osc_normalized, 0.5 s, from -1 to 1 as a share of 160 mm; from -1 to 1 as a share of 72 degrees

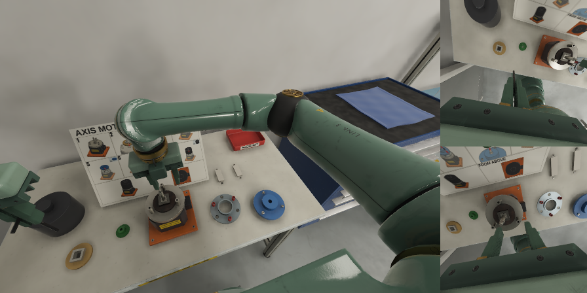R 410 36 221, -1 -1 -100, 0 -100 1, 46. L 345 268 311, 1 0 -100, 0 -100 0, 4. Base. Camera 120 -24 628, 66 -21 -72, -31 -95 0

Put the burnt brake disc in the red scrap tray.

[0.024, 0.144, 0.000, 0.000, 0.000, 0.000, 0.16, 0.000, 0.000, 0.000, 0.000, 0.000, 0.000, 1.00, 0.000, 0.000, 0.000]
